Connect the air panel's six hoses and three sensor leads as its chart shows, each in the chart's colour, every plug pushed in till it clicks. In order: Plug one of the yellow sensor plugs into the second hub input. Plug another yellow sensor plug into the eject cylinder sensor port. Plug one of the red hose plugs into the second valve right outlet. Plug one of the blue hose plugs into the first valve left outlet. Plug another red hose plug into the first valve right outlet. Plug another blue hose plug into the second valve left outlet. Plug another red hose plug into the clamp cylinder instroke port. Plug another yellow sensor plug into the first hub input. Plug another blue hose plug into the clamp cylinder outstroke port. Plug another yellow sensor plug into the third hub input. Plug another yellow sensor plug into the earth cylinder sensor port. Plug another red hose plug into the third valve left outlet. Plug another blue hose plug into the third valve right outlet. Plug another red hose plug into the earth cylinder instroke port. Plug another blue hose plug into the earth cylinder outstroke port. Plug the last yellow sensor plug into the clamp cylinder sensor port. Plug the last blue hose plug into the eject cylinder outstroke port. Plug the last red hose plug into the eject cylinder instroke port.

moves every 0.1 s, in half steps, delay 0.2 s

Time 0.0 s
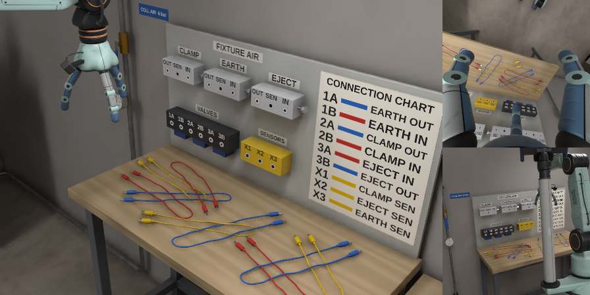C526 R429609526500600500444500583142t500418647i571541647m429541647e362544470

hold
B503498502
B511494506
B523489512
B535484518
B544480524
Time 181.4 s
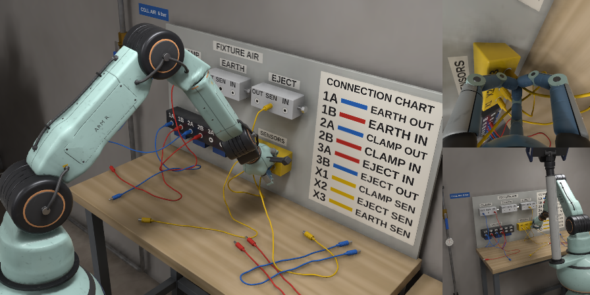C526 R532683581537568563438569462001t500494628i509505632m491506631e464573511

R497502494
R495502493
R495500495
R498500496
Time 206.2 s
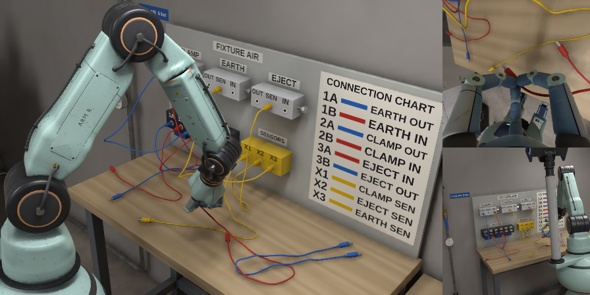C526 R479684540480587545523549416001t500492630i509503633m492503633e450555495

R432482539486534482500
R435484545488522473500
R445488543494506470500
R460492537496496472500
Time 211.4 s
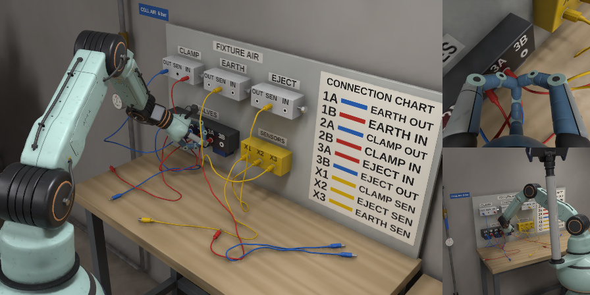C526 R485683624575561524475561425001t500494629i509505633m492506632e427586546

R518500516
hold
R516502512
R509502505
R501502496
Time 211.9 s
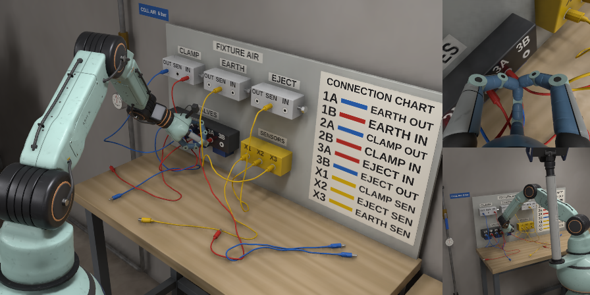C526 R485682625575561524475561425002t500496629i509507632m492508632e428586546

R497502492
R495502491
hold
R498500496t500504498i489495492
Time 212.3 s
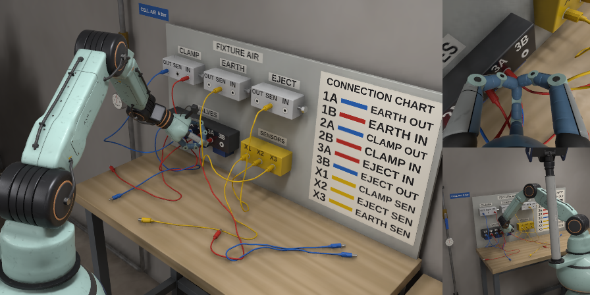C526 R484683624576561524475561425001t500493630i509503633m492504633e427585546

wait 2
Rt500503498i491497493m509496493
Rt500497500i497501496m503500496
Rt500491502i505505499m495504499
Rt500489502i507506499m492506499
Ri508507501m491506501
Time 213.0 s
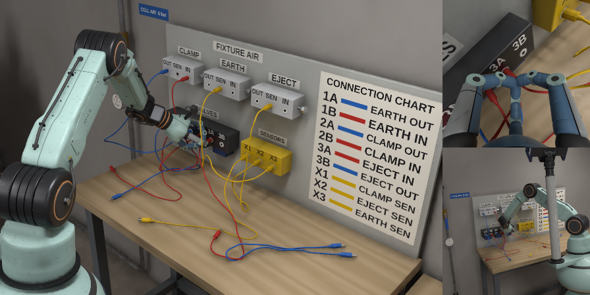C526 R484683623576561524475561425003t500490631i509504632m491504632e427585546

Ri505503501m495503501
hold
hold
R487490490
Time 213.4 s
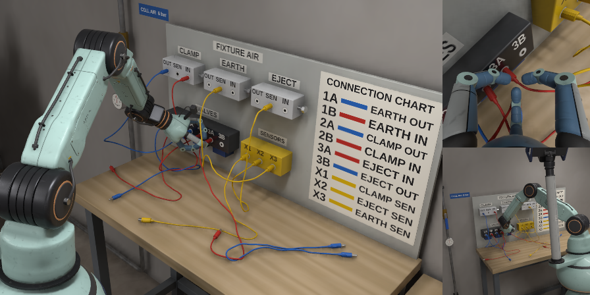C526 R484683623576561524475561425020t500482632i516509633m484509633e427584546

R460472473
R443460449498498502500
R440462427494496503500
R450464406493494505500
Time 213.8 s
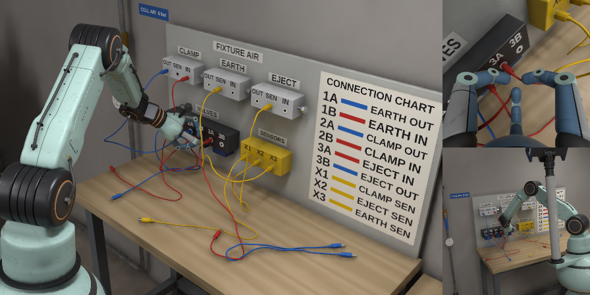C526 R476678617575561525475561425021t500481633i516509633m484509633e424577541

R462468390493494509500
R477470382495498511500
R490474376497502510500
R508480376499506510500
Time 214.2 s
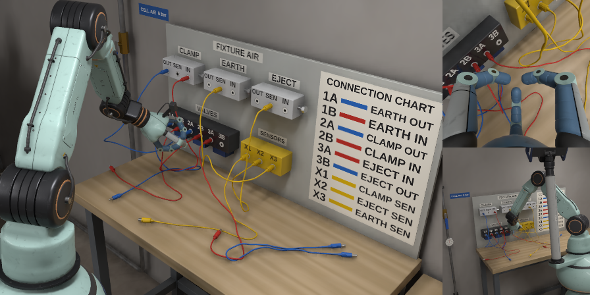C526 R468671595571566526476557422021t500481633i516509633m484509633e421561526

R524486374502512512500
R539494380504518514500
R554498386506524513500
R567502391508528513500
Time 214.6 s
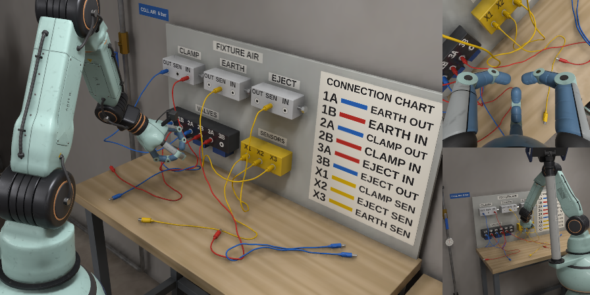C526 R473668566566572522463557426021t500481633i516509633m484509633e422550508

R578508399509532511500
R585514410511536509500
R594520419511538509500
R599524427511536509500
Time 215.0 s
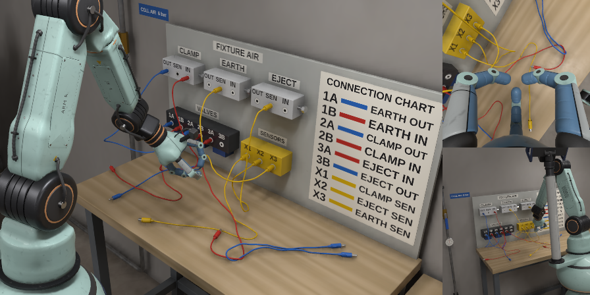C526 R488669547565575514445558440021t500481633i516509633m484509633e427548499

R604526434513536506500
R608530444513536506500
R611536453513532504500
R614540465512528502500
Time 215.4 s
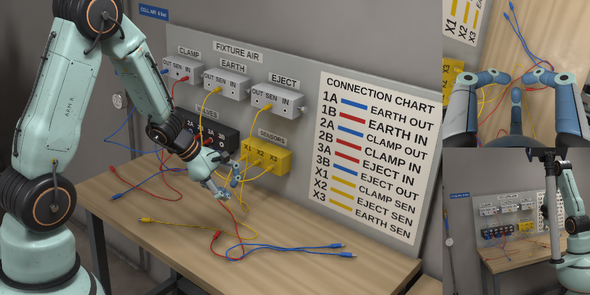C526 R510675532562579504428558463021t500481633i516509633m484509633e438551499

R616544475514524500500
R615548487514520500500
R617552497512516498500
R618556509512512496500
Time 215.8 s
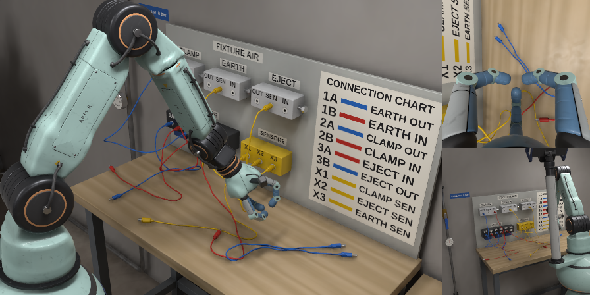C526 R534685526560580501422560482021t500481633i516509633m484509633e456561502

R615560517511508495500
R602564523511506495500
R586570527509504495500
R559556523
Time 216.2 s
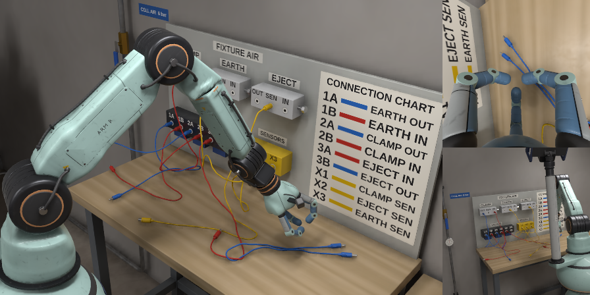C526 R558698528562579503422562493021t500481633i516509633m484509633e472578506

R530528514
hold
hold
hold
